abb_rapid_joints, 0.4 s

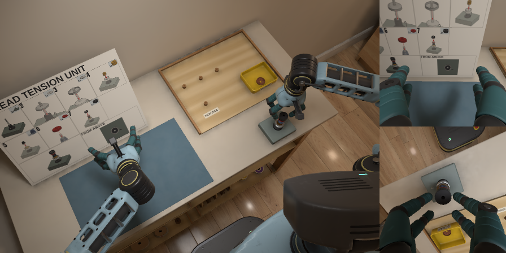R joints 50 73 -52 124 -99 95 158, 390 -292 104, 0 0 -100, 37 93 0, 34, tips 19 -25 131, 19 25 131, -19 25 131, -19 -24 131. L joints 72 69 -87 132 -159 66 -10, 530 222 151, 82 0 -57, 0 -100 0, 112, tips 19 66 131, 19 -66 131, -19 -66 131, -19 66 131. Torso joints 624. Base. Camera 109 214 1062, 36 -21 -91, -50 -86 0
T_ROB_R: MoveAbsJ [49.9,73.2,-51.7,123.6,-99.0,95.4,157.9], vmax, fine, tool0;
T_ROB_R: g_MoveTo 34.5;
T_ROB_R: Set_thumb [18.5,-25.2,130.7];
T_ROB_R: Set_index [18.6,25.5,131.2];
T_ROB_R: Set_middle [-18.6,24.6,131.1];
T_ROB_R: Set_ring [-18.6,-24.4,131.0];
T_ROB_L: MoveAbsJ [71.7,68.6,-86.7,132.3,-159.0,65.9,-10.3], vmax, fine, tool0;
T_ROB_L: g_MoveTo 111.7;
T_ROB_L: Set_thumb [18.5,66.1,131.1];
T_ROB_L: Set_index [18.6,-66.1,131.0];
T_ROB_L: Set_middle [-18.6,-66.1,131.0];
T_ROB_L: Set_ring [-18.6,66.1,131.0];
Set_torso [623.5];
Set_base [0.0,0.0,0.0];

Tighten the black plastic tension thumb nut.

T_ROB_R: MoveAbsJ [50.9,71.2,-52.8,124.0,-100.1,96.1,123.8], vmax, fine, tool0;
T_ROB_R: g_MoveTo 34.1;
T_ROB_R: Set_thumb [18.5,-24.9,130.7];
T_ROB_R: Set_index [18.6,25.1,131.2];
T_ROB_R: Set_middle [-18.6,25.1,131.2];
T_ROB_R: Set_ring [-18.6,-24.9,131.1];
